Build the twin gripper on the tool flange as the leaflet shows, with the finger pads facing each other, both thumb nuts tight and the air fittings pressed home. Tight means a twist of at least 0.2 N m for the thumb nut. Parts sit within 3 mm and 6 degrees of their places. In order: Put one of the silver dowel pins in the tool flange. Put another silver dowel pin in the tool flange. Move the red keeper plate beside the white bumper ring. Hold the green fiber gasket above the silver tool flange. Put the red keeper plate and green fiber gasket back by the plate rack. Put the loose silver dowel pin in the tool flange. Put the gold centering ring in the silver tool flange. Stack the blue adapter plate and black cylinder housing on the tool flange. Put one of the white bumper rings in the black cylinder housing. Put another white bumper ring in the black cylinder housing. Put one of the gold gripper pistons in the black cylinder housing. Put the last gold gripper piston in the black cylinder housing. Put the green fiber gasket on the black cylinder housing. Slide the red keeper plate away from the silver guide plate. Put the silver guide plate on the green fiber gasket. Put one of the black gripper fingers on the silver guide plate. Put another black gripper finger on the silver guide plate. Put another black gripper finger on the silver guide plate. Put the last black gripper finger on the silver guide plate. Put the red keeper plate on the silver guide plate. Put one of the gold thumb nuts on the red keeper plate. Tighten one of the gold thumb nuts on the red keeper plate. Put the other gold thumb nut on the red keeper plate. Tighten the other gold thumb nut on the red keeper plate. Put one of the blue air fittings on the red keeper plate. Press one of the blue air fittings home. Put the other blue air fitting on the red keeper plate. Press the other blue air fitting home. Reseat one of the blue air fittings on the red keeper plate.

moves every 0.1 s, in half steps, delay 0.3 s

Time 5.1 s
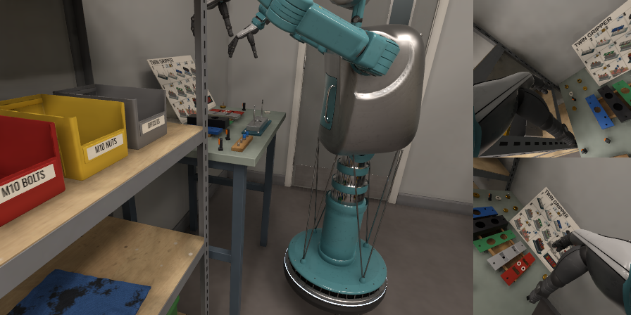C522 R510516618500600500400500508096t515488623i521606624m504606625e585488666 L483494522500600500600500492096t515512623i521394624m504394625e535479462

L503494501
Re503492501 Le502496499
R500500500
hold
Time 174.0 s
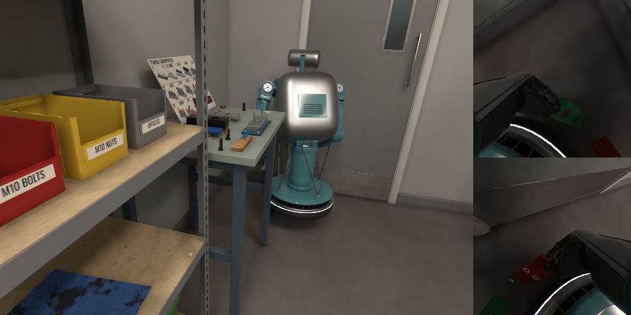C522 R641741786450587495586550508000t515540624i523553625m506552625e672645733 L576745781564577506576436507000t516458623i523449625m505449624e541646728

R494520505499494498500e504510527 L502522495e503504510
R489520505499494498500 L501522493501498502500
R491520504499494498500e502508528 L499522494501498502500e499504516
R490520503500496500500 L502522495503496501500
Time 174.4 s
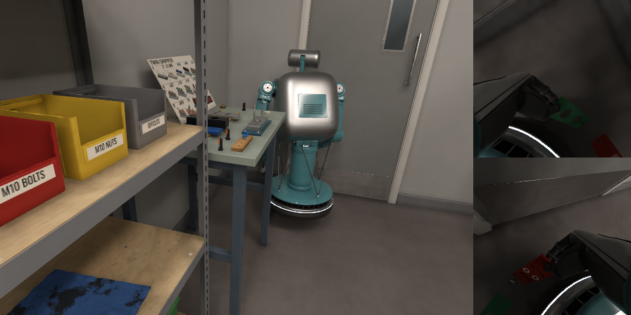C522 R640745787452587494587549511000t515540624i523553625m506552625e673647738 L577749780563577509576436508000t516458623i523449625m505449624e543647729

R493520503501496497500e500508527 L497524495503496501500
R491520504499494498500 L502522495t504471485i495520489m500513492
R492520506500494500500t502530485e496506529 L502522495501496502500
R489520505500496500500 L501522493503496501500
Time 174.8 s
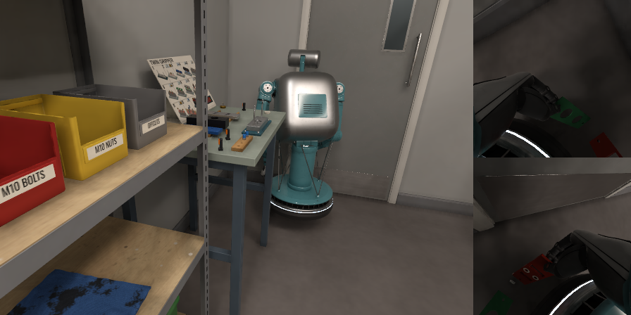C522 R637750788453588492587547515000t515541624i523553625m506552625e672649745 L577754779563577511577437509000t516458623i523449625m505449624e544648732

R491520504501496497500 L501524493503498501500
R491520504501494497500 L499524494501498502500
R491520504499494498500 L500522496501496502500
R490520503499496498500 L501522493503496501500
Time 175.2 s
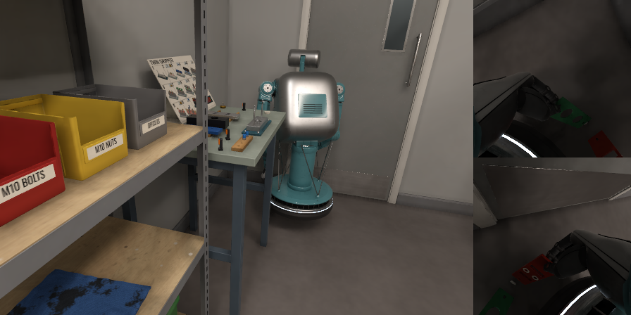C522 R636754789455589490587547518000t515540624i523553625m506552625e671650750 L577759778562577514577437510000t515458623i524450625m505449624e547649734

R488518503500496500500e490504529 L504520494
R493514503500496500500 L500516496501498502500
R497510504 L501512497
R498504501500498500500 L501506497
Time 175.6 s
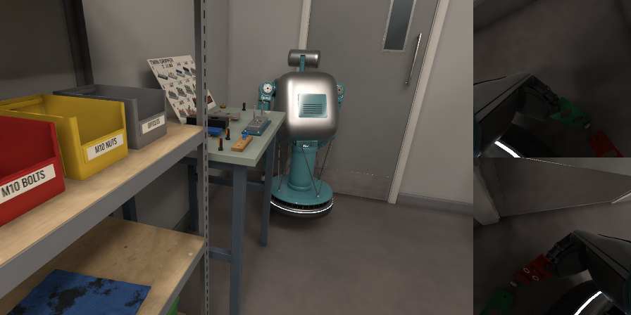C522 R634758789457589489587545521000t515540624i523553625m506552625e666650755 L577764777561578516577437510000t515458623i524450625m505449624e550650737

R500502500
hold
hold
R496502500e501502511 L501504502499498498500
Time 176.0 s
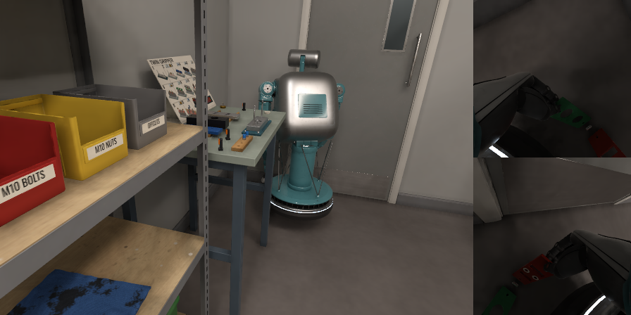C522 R632761790457589488586545523000t515540624i523553625m506552625e665651759 L577766776560578517578438511000t515458623i524450625m505449624e553650740

R493506499499502498500 L503506505
R493506499 L505508506497498499500
R492506497e492500515 L504508505
R495506498 L501506502
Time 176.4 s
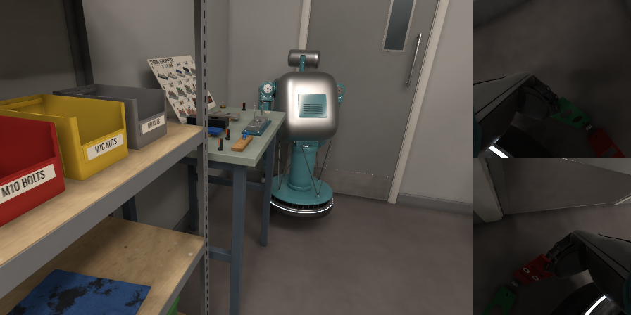C522 R632761790457589488586545523000t515540624i523553625m506552625e665651760 L577767776560578517577438511000t515458623i524450625m505449624e553650740

R500506500 L500506500
R500504500e500500513 L500506500
R501504502 L500506500
R500506500 L500504500
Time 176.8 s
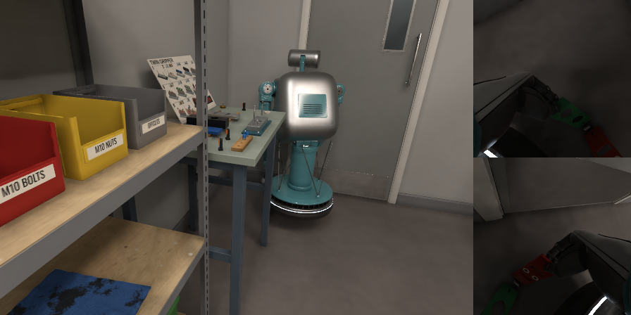C522 R631763790458590488587544522000t515540624i523553625m506552625e663651763 L578768777561578517577437513000t515458623i524450625m505449624e554651744

R499504498500500500500e499502512 L500504500
R500502500
hold
hold
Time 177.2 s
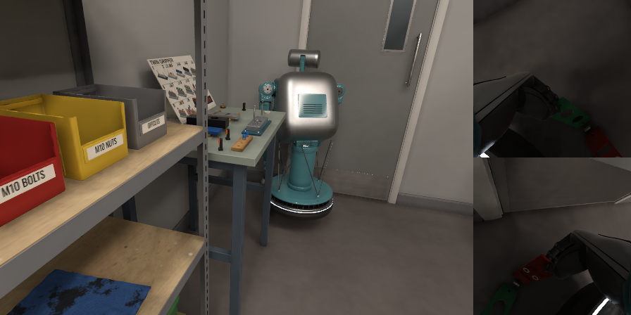C522 R631764790458590488587544522000t515540624i523553625m506552625e662650765 L578769777561578517577437513000t515458623i524450625m505449624e555651746

hold
R500500500
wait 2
L503502501t503471485
L505502502
L505500502
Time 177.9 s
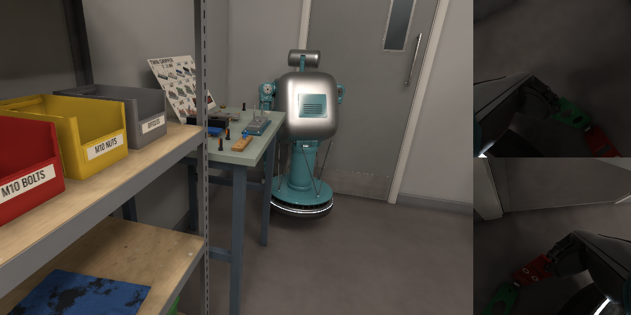C522 R631764790458590488587544522000t515540624i523553625m506552625e662650767 L578770777561578517577437513000t515458623i524450625m505449624e556651747

L505498502
Rt501529485m498481488 L507500501
L507500501
L505500502
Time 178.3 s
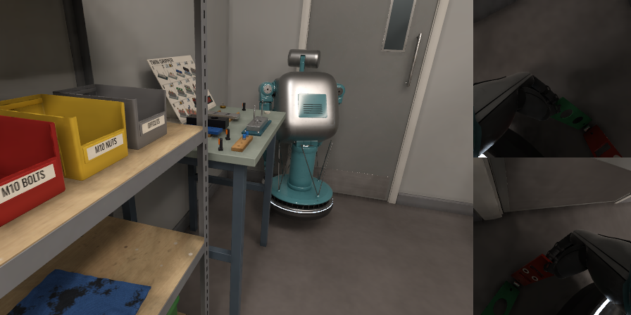C522 R631764790458590488587544522000t515540624i523553625m506552625e662650767 L579770777561578517577437513000t515458623i524450625m505449624e556651747

L505500502
L505500502
L505500502
L505500502
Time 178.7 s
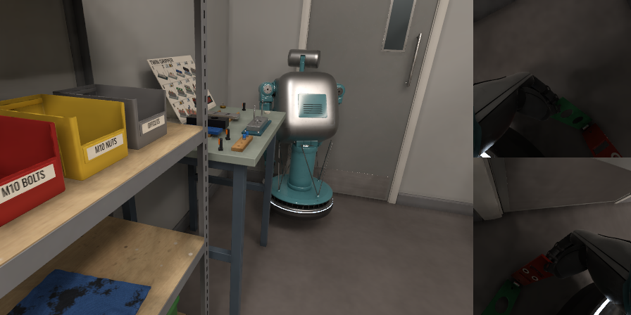C522 R631764790458590488587544522000t515540624i523553625m507552625e662650767 L580770778561578517577437513000t515458623i524450625m505449624e557651748

L504500500
hold
hold
hold
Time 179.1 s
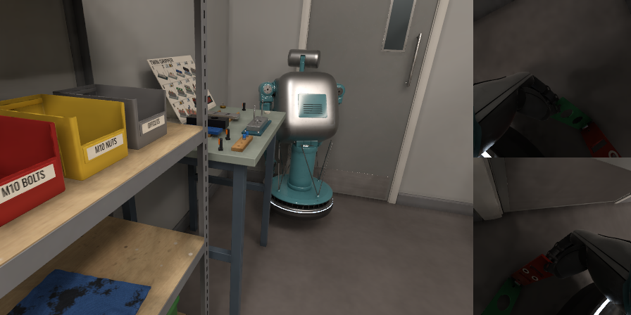C522 R631764790458590488587544522000t515540624i523553625m507552625e662650767 L581770778561578517577437513000t515458623i524450625m505449624e558651748

hold
hold
hold
hold
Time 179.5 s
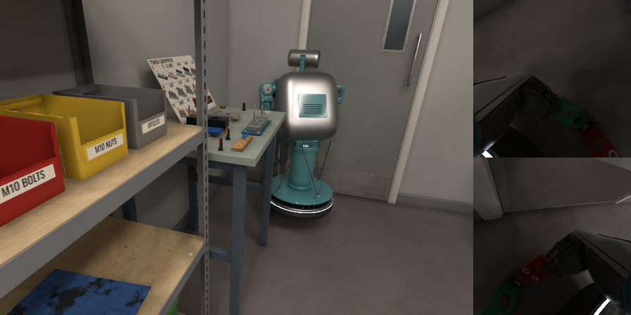C522 R631764790458590488587544522000t515540624i523553625m507552625e662650767 L582770778561578517577437513000t515458623i524450625m505449624e558651748

L502500499
L504500500
L507500501
L505500502
L505500502
L505500502
R497498499
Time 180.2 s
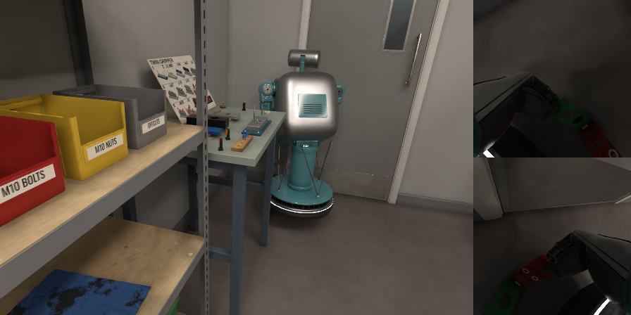C522 R631764790458590488587544522000t515540624i523553625m507552625e662650767 L582770778561578517577437513000t515458623i524450625m505449624e559651749

R496496500e508502503
R496494500
R496494500
R495494498e507500505
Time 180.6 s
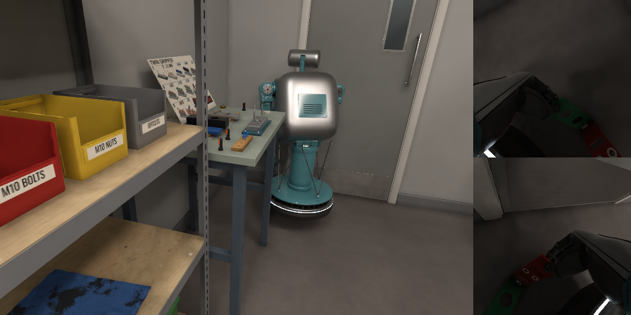C522 R631764790458590488587544522000t515540624i523553625m507552625e662650766 L583770778561578517577437513000t515458623i524450625m505449624e559651749

R496496497 Lt503471485i494521489
R496496500
R495496498
R497496499 L503496501
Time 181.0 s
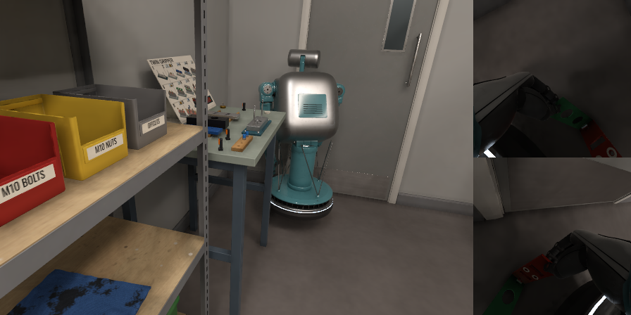C522 R629763789458590488587543522000t515540624i523553625m507552625e664651767 L583770778561578517577437513000t515458623i524450625m505449624e559651749

R500496500 L503494501
R501494502 L502492499
R501494502 L503490501
R500492500 L503490501
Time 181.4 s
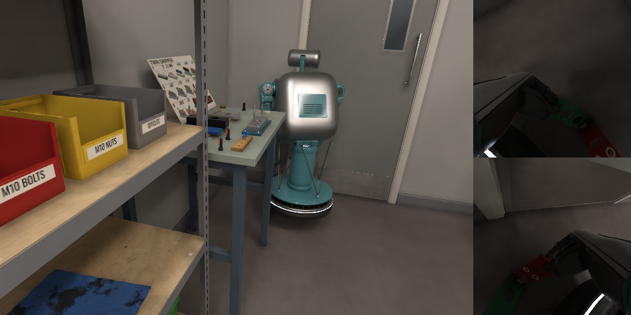C522 R629762789458590488587543522000t515540624i523553625m507552625e664651767 L583770778561578517577437513000t515458623i523450625m505449624e559651748

R500492500 L502490499
R500492500 L502490499
R497490499 L503490501
R499488498 L503488501
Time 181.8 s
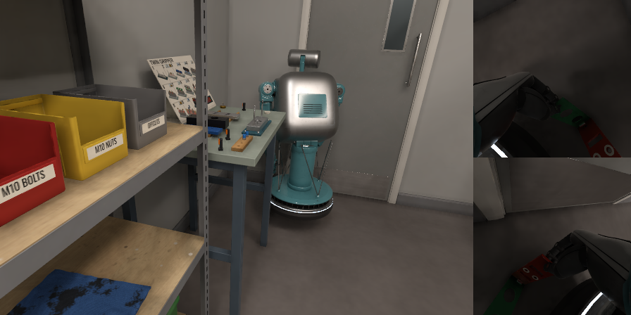C522 R629760789458590488587544523000t515540624i523553625m507552625e666651766 L584768778560578517577437513000t515458623i523450625m505449624e558651745

R500488500 L501488502
R501490502 L500490500499500498500e486500489
R500492500 L500492500
hold
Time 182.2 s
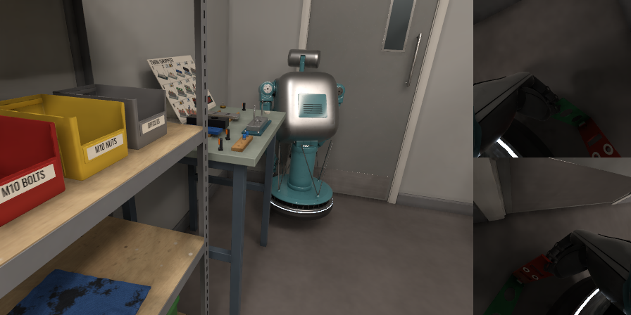C522 R629758789458590488587543522000t515540624i523553625m507552625e669651765 L584765779560578517577438513000t515458623i523450625m505449624e557650741

hold
hold
hold
hold
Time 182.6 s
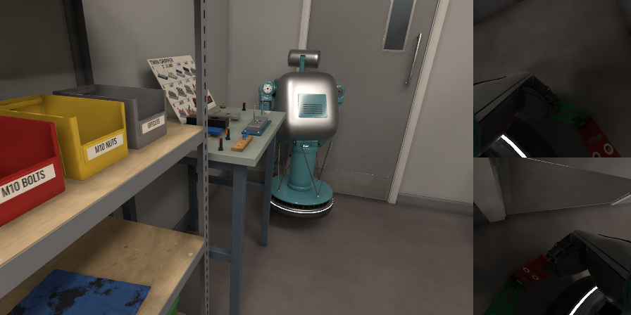C522 R629757789458590488587544522000t515540624i523553625m507552625e670651764 L584764778561578516577437513000t515458623i523450625m505449624e555650739

R500496500 L500498500
R498494501 L502494499
R499492498 L502492499
R497490499 L500492500
R500488500 L500488500
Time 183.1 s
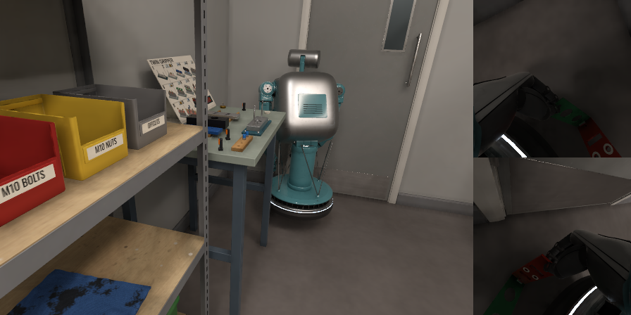C522 R629756789458590488587543522000t515540624i523553625m507552625e671651763 L584763779561578516577437513000t515458623i523450625m505449624e555650739

R498484501 L502484499
R497482499e517500498 L502482499
R499480498 L502480499
R500478500 L501478502
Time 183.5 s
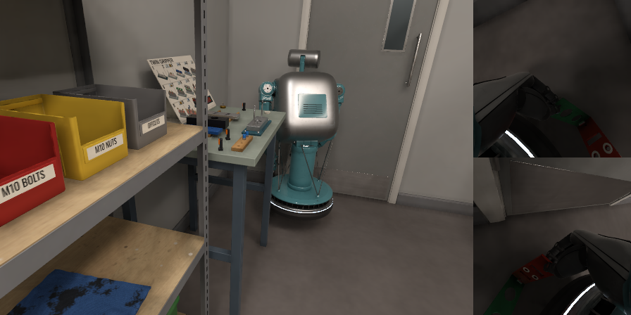C522 R629754789458590488587543522000t515540624i523553625m507552625e672651762 L585761778561578516577437513000t515458623i523450625m505449624e554650737

R497478499 L501478502
R498478501 L502476499
R498476501 L502476499
R499474498 L502476499
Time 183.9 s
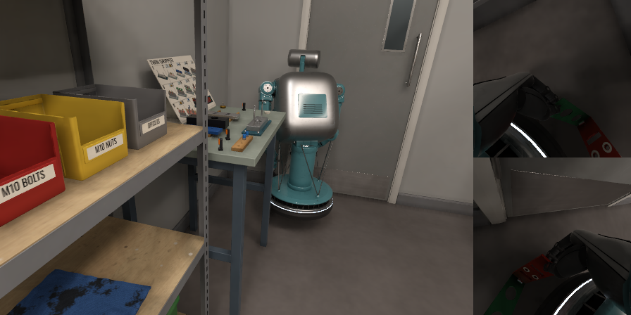C522 R628749789458590488587543522000t515540624i523553625m507552625e676651761 L585756779561578516577437513000t515458623i523450625m505449624e553649733

R499474498 L503476501
R500476500 L503476501e488496488
R499478503 L501478502
R499480503 L500480500
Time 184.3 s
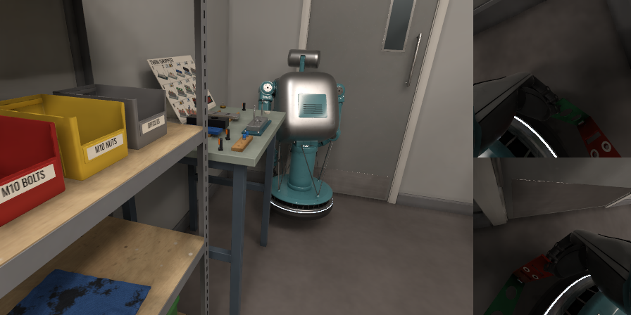C522 R628744789458590488587543523000t515540624i523553625m507552625e679651759 L585751778561578516577437513000t515458623i523450625m505449624e552647728

R500480500 L502482499e484496494
R502482499 L500484500
R500486500 L498486501e482498500
R497488499 L500488500
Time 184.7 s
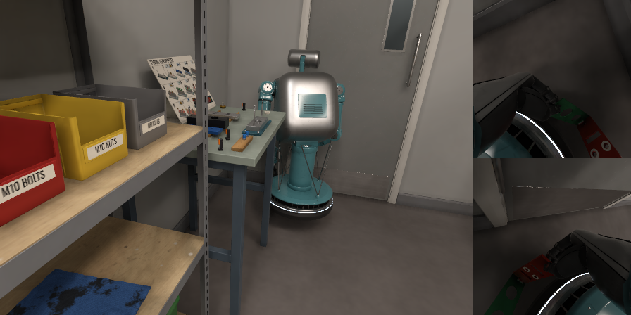C522 R628739789458590488587544522000t515540624i523553625m507552625e681651758 L586746778561578516577437513000t515458623i523450625m505449624e548646725

R499490498 L500490500
R500494500 L500492500
R501496502 L500496500
hold
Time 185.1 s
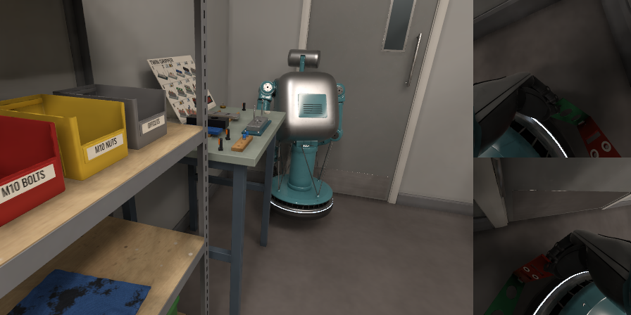C522 R628736789458590488587544522000t515540624i523553625m507552625e682650757 L585743779561578516577437513000t515458623i523450625m505449624e546646725

hold
hold
R498498501 L500498500
R498496501 L500496500
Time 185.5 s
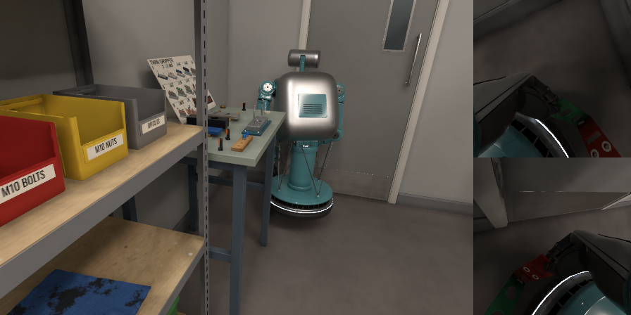C522 R628736789458590488587543522000t515540624i523553625m507552625e683650757 L585743778561578516577437513000t515458623i523450625m505449624e546646724

R498492501e505500506 L500494500
R500488500 L501492502
R500486500498500501500 L499488503497500499500
R497484499 L498486501
R496480502497500499500 L501482502
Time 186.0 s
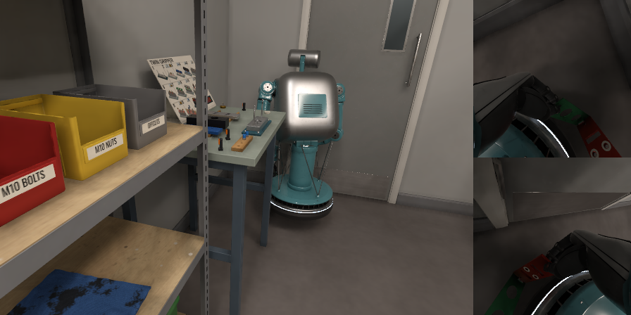C522 R628734789458590488587543523000t515540624i523553625m507552625e683650757 L585742779561578516577437513000t515458623i523450625m505449624e546645724

R499480503497500499500 L501480502497500499500
R497478504 L500480504e488500499
R499478503498500501500 L500480504
R499478503496500500500 L500480504497500499500
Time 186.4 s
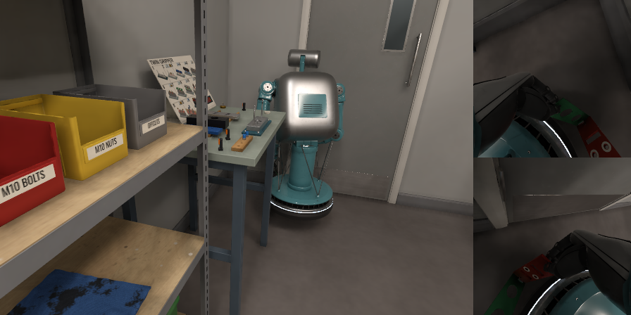C522 R627730790459590486587543522000t515540624i523553625m507552625e684650757 L585738779561578515576437515000t515458623i523450625m505449624e545645723

R498478505 L501478502
R498480505 L499480503
R499482503497500499500 L498482501497500499500
R499482503 L500482500
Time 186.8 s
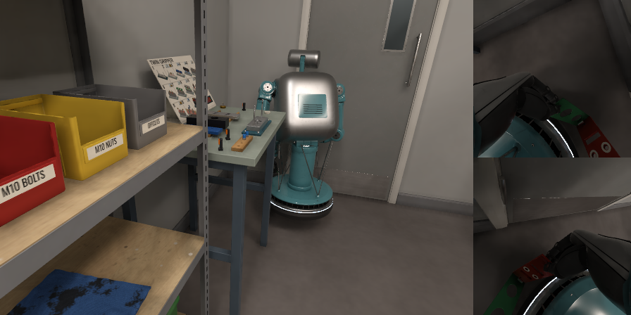C522 R627726790459590485588544521000t515540624i523553625m507552625e685650757 L585734780561578514576437516000t515458623i523450625m505449624e543645722

R499484503 L501484502
R498488501498500501500 L499488503499500498500
R498490501 L499490503
R499492503 L500492500
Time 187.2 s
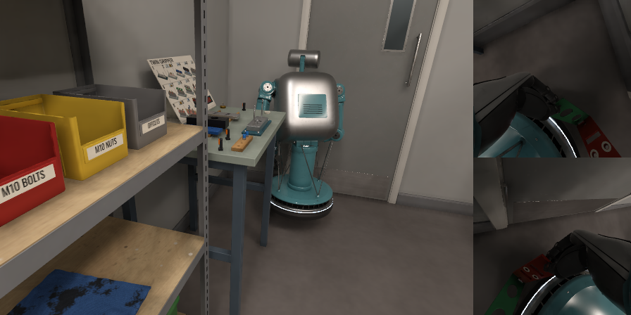C522 R627722791459590484588543520000t515540624i523553625m507552625e685650758 L585730780561578513576437517000t515458623i523450625m505449624e543644721

hold
R500498500 L500498500
hold
hold
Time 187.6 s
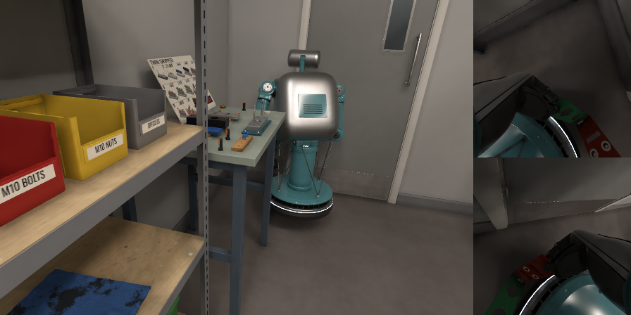C522 R627720791459590483588544520000t515540624i523553625m507552625e685650758 L585728780562578513576437517000t515458623i523450625m505449624e542644721

Lt502471485i494521488
hold
hold
R501496502 L501496502
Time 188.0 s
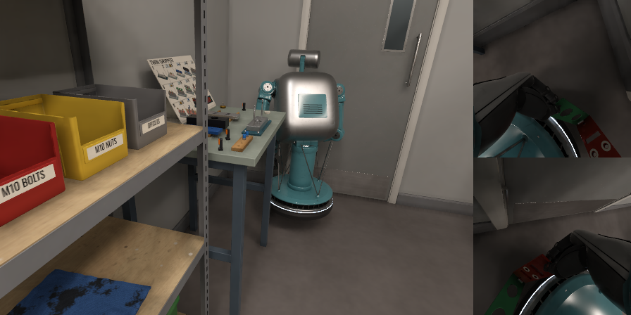C522 R627720791459590483588544520000t515540624i523553625m507552625e685650758 L585728780562578513576437517000t515458623i523450625m505449624e542644721

R501484502e503486505 L500486504e497490504
R499470503e500470504 L500472504e497476504
R499456503e497460499 L499458503e499466498
R500448500500500500500e500458496 L500448500e499462494
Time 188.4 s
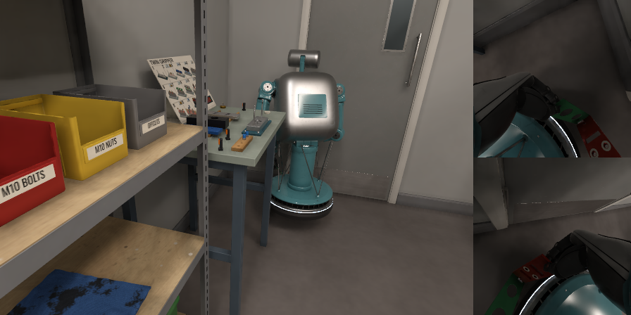C522 R627719791459590483588544520000t515540624i523553625m507552625e685650758 L585727780562578512576437517000t514458623i523451625m505449624e542644721

R500448500e500458496 L500448500e499462494
R500456500e499458494 L500456500e500464496
R500462500e497460495 L500462500e503464496
R500458500e498458496 L500460500e502464495
